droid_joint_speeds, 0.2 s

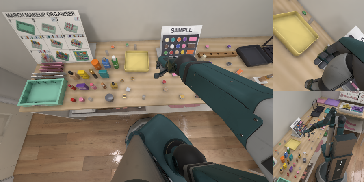R joints -58 -5 130 18 -1, 274 376 126, 1 0 -100, 52 86 1, 38, tips 15 20 125, 21 74 126, 5 74 125. Torso joints 480. Base. Head 52 69. Camera -25 217 606, 23 28 -93, 78 -62 0

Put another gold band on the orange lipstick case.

[-0.48, 0.22, -0.19, -0.02, -0.01, 0.60, 0.000, 0.000, 0.000, 0.000, 0.000, 0.000, 0.000, 0.000, 0.000, 0.000, 0.000, 0.000, 0.00, 0.00, 0.00]
